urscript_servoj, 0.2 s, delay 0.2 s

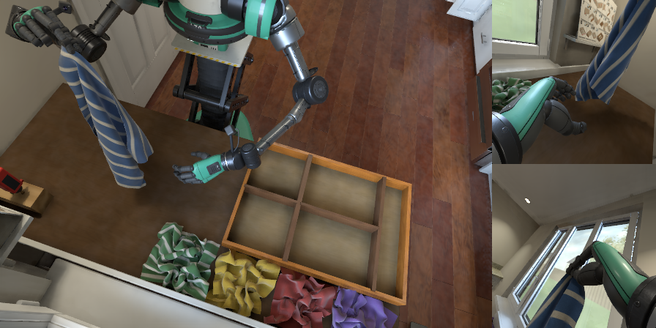R joints 51 28 -8 103 111 -45 -38, 529 -87 1315, 38 89 -26, 10 24 97, 0, tips 13 47 123, 22 45 124, 7 58 125, -10 43 56, -22 42 51. L joints 28 45 -32 94 110 -46 -6, 497 97 901, -23 -80 -55, -92 37 -15, 64, tips 15 -7 124, 21 -86 126, 4 -86 125, -13 -86 121, -28 -88 109. Torso joints 265. Base. Camera 901 366 1764, -47 -8 -88, -30 95 7
servoj([0.8930, 0.4927, -0.1470, 1.8064, 1.9293, -0.7905, -0.6713]) # right
rq_move(255) # right
set_thumb([0.013, 0.047, 0.123]) # right
set_index([0.022, 0.045, 0.124]) # right
set_middle([0.007, 0.058, 0.125]) # right
set_ring([-0.010, 0.043, 0.056]) # right
set_little([-0.022, 0.042, 0.051]) # right
servoj([0.4897, 0.7917, -0.5598, 1.6458, 1.9120, -0.8055, -0.1107]) # left
rq_move(85) # left
set_thumb([0.015, -0.007, 0.124]) # left
set_index([0.021, -0.086, 0.126]) # left
set_middle([0.004, -0.086, 0.125]) # left
set_ring([-0.013, -0.086, 0.121]) # left
set_little([-0.028, -0.088, 0.109]) # left
set_torso([0.265])
set_base([0.000, 0.000, 0.0000])

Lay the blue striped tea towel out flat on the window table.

servoj([0.9487, 0.4406, -0.1317, 1.6927, 2.0399, -0.9338, -0.7456]) # right
set_thumb([0.019, 0.074, 0.108]) # right
set_index([0.018, 0.032, 0.117]) # right
set_middle([0.005, 0.043, 0.117]) # right
set_ring([-0.010, 0.042, 0.056]) # right
set_little([-0.021, 0.041, 0.051]) # right
servoj([0.4281, 0.7755, -0.5436, 1.6918, 1.9120, -0.6408, 0.0596]) # left
